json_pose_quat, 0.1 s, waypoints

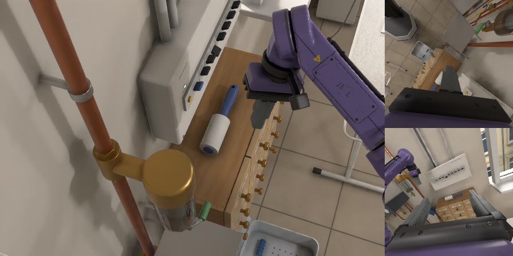R 412 -124 1392, 63 78 -7, 74 -62 -25, 94. L 471 377 1397, -10 32 -94, 33 90 27, 0. Camera 21 659 2233, 50 -16 -85, -41 -91 -6
{"right": {"position": [0.412, -0.124, 1.392], "rotation": [0.369, -0.694, -0.230, -0.574], "gripper": 0.094}, "left": {"position": [0.471, 0.377, 1.397], "rotation": [0.075, -0.160, -0.972, -0.153], "gripper": 0.000}}

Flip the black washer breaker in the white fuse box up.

{"left": {"position": [0.489, 0.368, 1.387], "rotation": [0.106, -0.231, -0.943, -0.217]}}
